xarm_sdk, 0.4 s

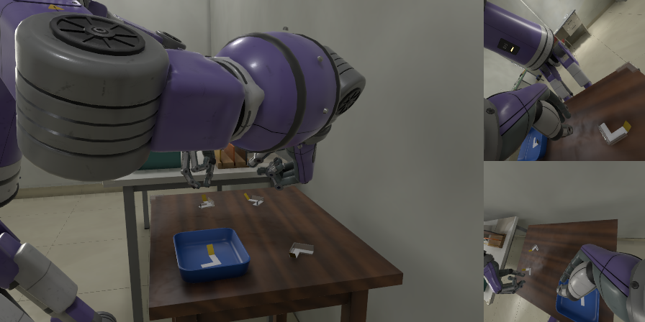R 419 -116 176, -60 69 -40, 69 19 -70, 0, tips 15 35 124, 16 58 125, 6 43 74, -10 40 66. L 345 135 80, 2 -25 -97, 95 30 -5, 12, tips 15 -33 125, 23 -60 125, 6 -60 125, -10 -40 66. Base. Camera 256 -712 331, 21 95 -23, 98 -22 0
right.set_servo_cartesian([419.4, -115.9, 175.5, -119.9, -36.0, 59.9])
right.set_gripper_position(3)
right.move_thumb(14.9, 35.3, 124.4)
right.move_index(15.8, 58.0, 125.2)
right.move_middle(6.1, 43.3, 74.3)
right.move_ring(-9.9, 40.0, 66.1)
left.set_servo_cartesian([345.0, 134.8, 80.4, -176.9, 14.1, 108.2])
left.set_gripper_position(107)
left.move_thumb(15.4, -33.1, 124.9)
left.move_index(23.5, -60.4, 125.5)
left.move_middle(6.4, -59.9, 125.3)
left.move_ring(-9.9, -40.2, 66.1)
base.move(0.0, 0.0, 0.0)

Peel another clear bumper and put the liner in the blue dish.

right.set_servo_cartesian([427.3, -122.0, 173.3, -109.3, -26.5, 42.7])
right.set_gripper_position(6)
right.move_thumb(15.1, 35.0, 124.7)
right.move_index(15.9, 58.3, 125.6)
right.move_middle(6.0, 43.3, 74.5)
right.move_ring(-9.9, 40.1, 66.4)
left.set_servo_cartesian([369.9, 100.4, 79.4, -172.1, 14.1, 121.5])
left.set_gripper_position(110)
left.move_thumb(15.5, -32.8, 124.9)
left.move_index(23.5, -60.6, 125.5)
left.move_middle(6.4, -60.1, 125.4)
left.move_ring(-9.9, -40.3, 66.0)
base.move(0.1, 0.1, 0.0)
